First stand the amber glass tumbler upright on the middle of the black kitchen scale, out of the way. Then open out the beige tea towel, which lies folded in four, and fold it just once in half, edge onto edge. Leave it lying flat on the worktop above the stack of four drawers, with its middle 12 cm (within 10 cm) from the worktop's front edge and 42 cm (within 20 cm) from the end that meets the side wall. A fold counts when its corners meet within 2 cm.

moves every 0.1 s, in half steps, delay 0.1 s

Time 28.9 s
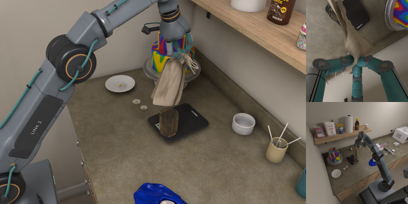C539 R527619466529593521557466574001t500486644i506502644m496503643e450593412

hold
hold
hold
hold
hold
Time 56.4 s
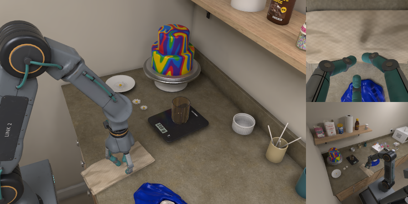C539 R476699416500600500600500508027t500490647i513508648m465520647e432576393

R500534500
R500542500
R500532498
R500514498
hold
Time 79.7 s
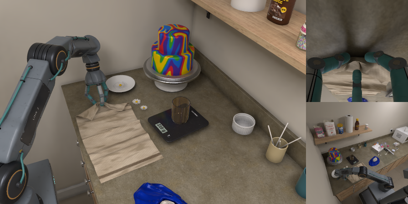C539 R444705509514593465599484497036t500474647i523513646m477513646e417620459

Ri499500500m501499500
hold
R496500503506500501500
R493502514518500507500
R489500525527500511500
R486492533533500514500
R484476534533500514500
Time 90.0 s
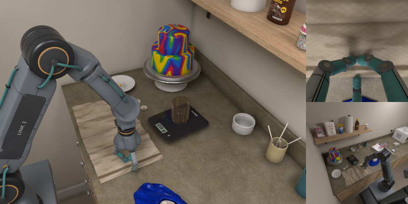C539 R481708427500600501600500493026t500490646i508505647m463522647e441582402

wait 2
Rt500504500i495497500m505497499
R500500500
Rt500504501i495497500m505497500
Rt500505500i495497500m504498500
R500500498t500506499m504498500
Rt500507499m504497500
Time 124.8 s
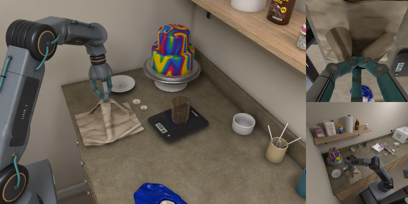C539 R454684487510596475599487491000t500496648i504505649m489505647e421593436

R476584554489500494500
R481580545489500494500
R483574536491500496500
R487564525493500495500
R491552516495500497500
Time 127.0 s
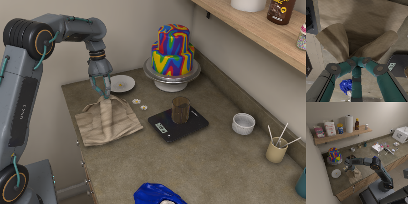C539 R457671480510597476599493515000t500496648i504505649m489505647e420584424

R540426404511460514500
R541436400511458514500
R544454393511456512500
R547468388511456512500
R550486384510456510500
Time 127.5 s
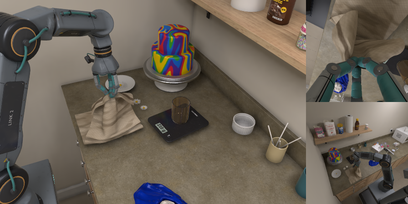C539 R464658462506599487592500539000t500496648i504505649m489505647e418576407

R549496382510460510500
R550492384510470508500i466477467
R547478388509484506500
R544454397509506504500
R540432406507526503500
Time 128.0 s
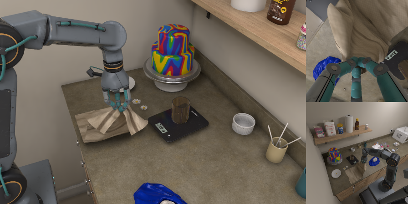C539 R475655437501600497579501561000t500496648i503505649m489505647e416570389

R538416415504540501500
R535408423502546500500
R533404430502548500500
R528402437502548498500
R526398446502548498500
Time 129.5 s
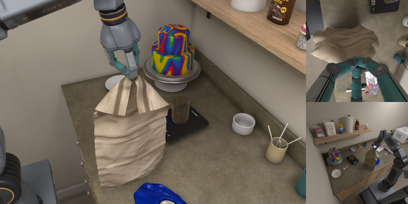C539 R488599409520598508598481489000t500496648i503505649m489505647e407568378

hold
hold
hold
hold
hold
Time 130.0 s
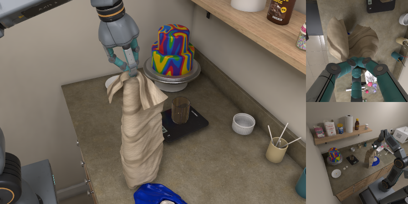C539 R488598409521597508597480489000t500496648i503505649m489505647e407568378

R502500500
hold
hold
R500500500
hold
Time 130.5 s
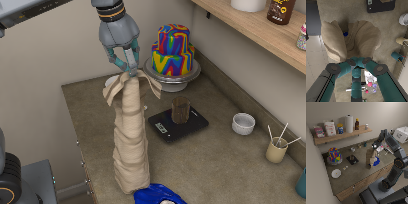C539 R488599409521597508597480489000t500496648i503505649m489505647e407568378

hold
hold
hold
hold
hold
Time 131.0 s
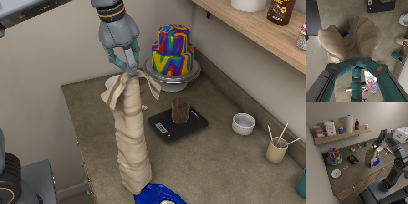C539 R488599409521597508597480489000t500496648i503505649m489505647e407568378

hold
hold
hold
hold
hold
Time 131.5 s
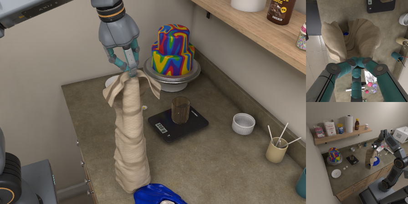C539 R488599409521597508597480489000t500496648i503505649m489505647e407568378

hold
hold
hold
hold
hold
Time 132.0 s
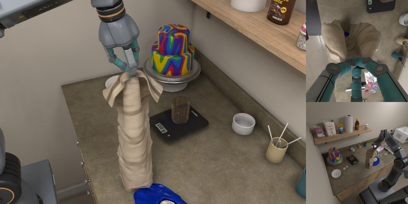C539 R488599409521597508597480489000t500496648i503505649m489505647e407568378

hold
hold
hold
hold
R482498540502500502500
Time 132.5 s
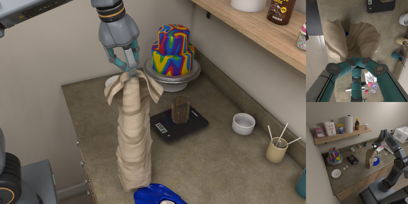C539 R488599409521597508597480489000t500496648i503505649m489505647e407568378

R463498581505500503500
R449498612507500503500
R445500621509500504500
R444500624511498504500
R442498624511498504500
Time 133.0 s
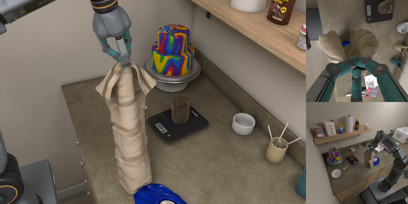C539 R480599427519597511598482488000t500496648i503505649m489505647e407568381

R442498624511498504500
R442500624509498504500
R445502621509500506500
R447502619509500504500
R449502619511498504500
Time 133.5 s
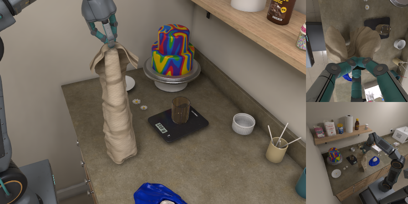C539 R468599453517597517598485488000t500496648i503505649m489505647e410569390

R450504616511498504500
R450504616511498504500
R451506612509500504500
R456518603505500505500
R464532585502498508500
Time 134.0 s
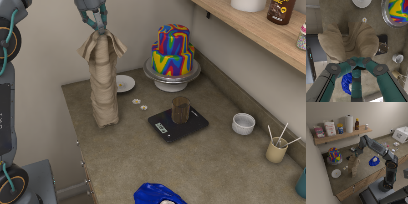C539 R459600475515596522598488488000t500496648i503505649m489505647e412572400

R481550547494498509500
R497562507487500509500
R511570475482500510500
R518572460482500510500
R524570448484500509500
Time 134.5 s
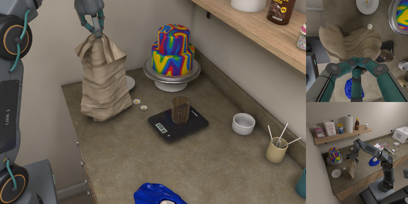C539 R455612483508598516599493489000t500496648i503505649m489505647e415575408

R527568441485500507500
R528566435487500507500
R529566433487500507500
R529566433487500507500
R529566433487500507500
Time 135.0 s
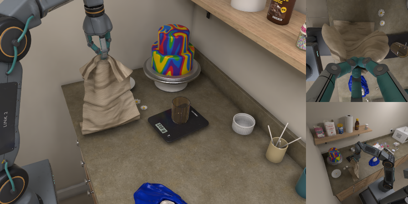C539 R461626471503600506599498489000t500496648i503505649m489505647e416573402

R527566433
R527566433495500503500
R527566433
R527568433
R528568435
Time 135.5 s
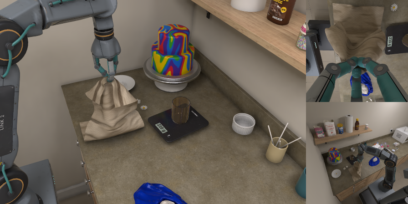C539 R466641458500600501599500489000t500496648i503505649m489505647e416572397

R528566435
R527568433
R526564438
R519544453
hold
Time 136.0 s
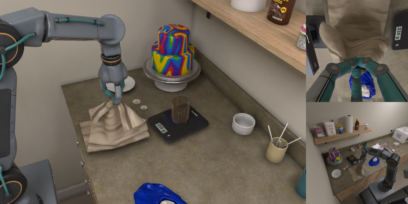C539 R471654446500600501599501489000t500496648i503505649m489505647e416571393

R504506491
hold
R500500498
hold
hold
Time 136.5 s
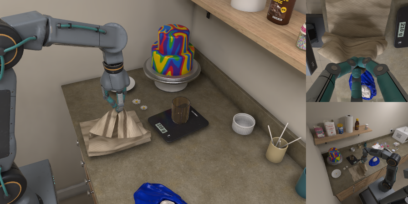C539 R473657443500600500599500489000t500496648i503505649m489505647e417571392

hold
hold
hold
hold
hold
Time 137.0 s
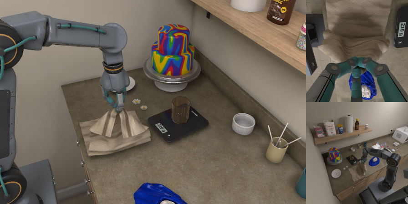C539 R473657443500600500599500489000t500496648i503505649m489505647e417571392

hold
hold
hold
hold
hold
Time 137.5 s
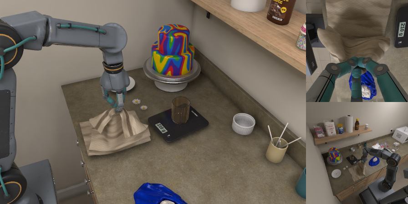C539 R473657443500600500599500489000t500496648i503505649m489505647e417571392

hold
hold
hold
hold
hold
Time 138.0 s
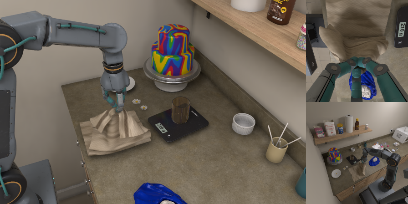C539 R473657443500600500599500489000t500496648i503505649m489505647e417571392

hold
hold
hold
hold
hold
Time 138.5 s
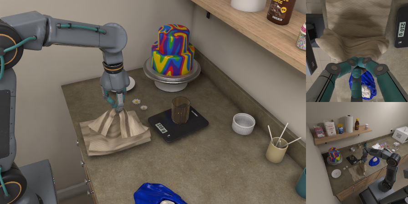C539 R473657443500600500599500489000t500496648i503505649m489505647e417571392

hold
hold
R505502487500486500500
R509504476502470500500
R514506467504460499500
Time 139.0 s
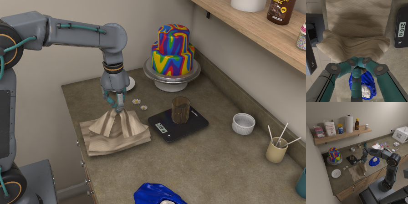C539 R473657442500600500600500493000t500496648i503505649m489505647e417571391

R515506464504456499500
R515506464504454499500
R515506464504452499500
R515506464504454499500
R515506462504454499500
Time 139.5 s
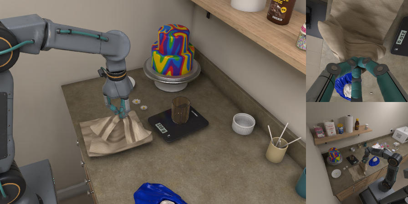C539 R476658435500600504597499525000t500496648i503505649m489505647e416570388

R517506462502454500500
R515506464502454502500
R515506464502454502500
R514506467504456501500
R511504475504468499500
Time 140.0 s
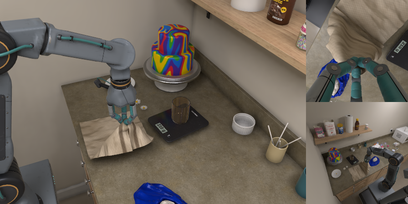C539 R479660428498600505583499555000t500496648i503506649m489504647e417570386

hold
hold
hold
R500498498
hold
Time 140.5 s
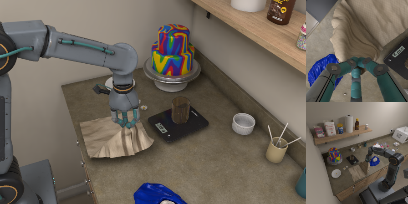C539 R480661425497600507577498564000t500496648i503506649m489504647e417570385

hold
hold
R500498498
hold
hold
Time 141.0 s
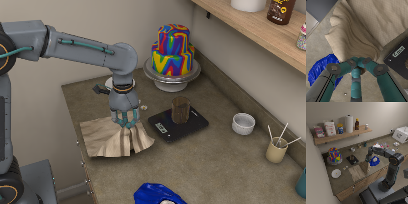C539 R480660425497600507577498564000t500496648i503506649m489504647e417570385

hold
hold
hold
hold
hold
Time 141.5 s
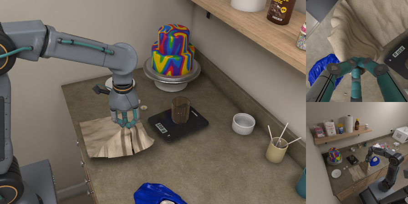C539 R480660425497600507577498564000t500496648i503506649m489504647e417570385

hold
hold
hold
hold
hold
hold
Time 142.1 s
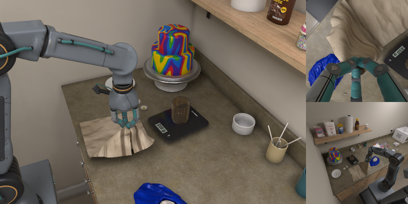C539 R480660425497600507577498564000t500496648i503506649m489504647e417570385

hold
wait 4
R488480529500508500500
R477460558498518502500
R468444582498526502500
R465438589498530502500
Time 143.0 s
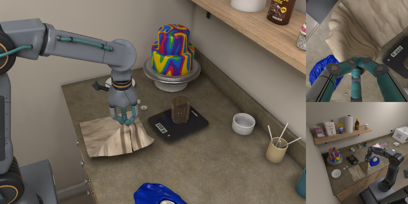C539 R478658429498600506579498561000t500496648i503506649m489504647e416570386

R465432587500526502500
R466426582500522502500
R467422578500520502500
R467420576500518502500
R468420576500518502500
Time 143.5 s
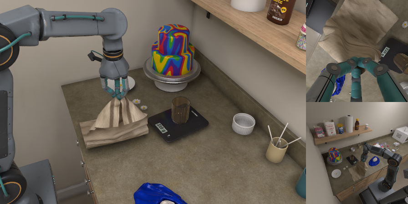C539 R471642448498600506590500544000t500496648i503506649m489504647e415571392

R468420576502518502500
R468420576504518499500
R468418576507518496500
R466418574511516496500
R466418574515516493500
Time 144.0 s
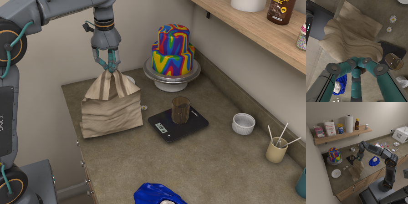C539 R464626465499600508595498532000t500496648i503506649m489504647e416573399

R466420574517516492500
R468420574516516491500
R471422567518516490500
R475424558518516490500
R479426545520516490500
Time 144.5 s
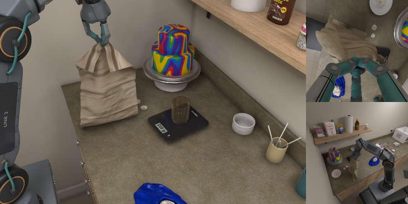C539 R458609480507598519597489520000t500496648i503506649m489504647e415574406

R483430536518514490500
R488450523513510493500
R494472511
R498488502504502499500
hold
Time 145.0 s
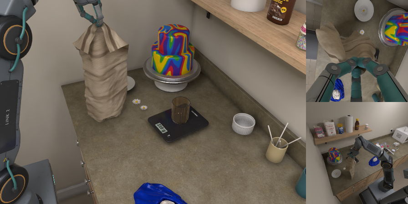C539 R456599487514595526598482511000t500496648i503506649m489504647e414575408

hold
hold
hold
hold
hold
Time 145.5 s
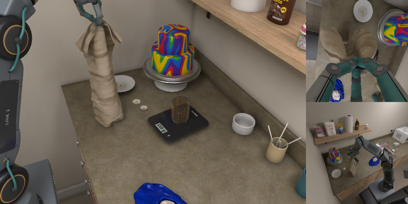C539 R455598487514595527598482511000t500496648i503506649m489504647e414575408

hold
hold
hold
hold
R502498498
